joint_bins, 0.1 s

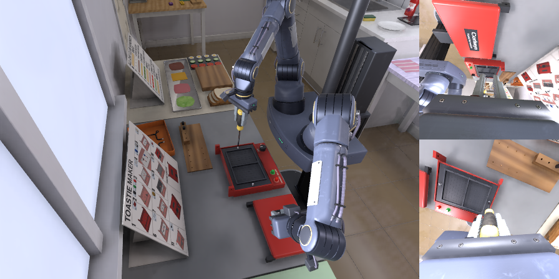R joints -51 36 -10 95 -10 63 22, 381 60 1021, 1 1 -100, 44 -90 0, 29. L joints 28 39 -41 63 36 108 27, 387 484 1007, 0 -70 -71, 100 0 0, 18. Torso joints 524. Base. Camera 662 840 1691, -14 -71 -69, -98 20 -1

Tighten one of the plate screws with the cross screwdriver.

133 128 136 128 123 129 99 1 128 128 128 128 128 128 128 42 128 128 128 128
